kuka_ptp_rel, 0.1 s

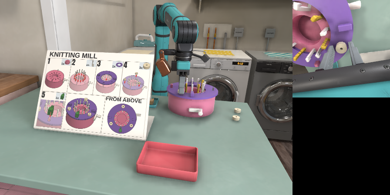R joints -17 0 100 0 80 101, 629 173 115, 0 0 -100, 99 10 0, 35. Camera 1497 212 399, -92 -20 -35, -21 98 1

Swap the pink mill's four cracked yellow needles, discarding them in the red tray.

PTP_REL {A1 0.02, A2 0.00, A3 -0.04, A4 -0.01, A5 0.05, A6 0.11}
GRIP(0.0)
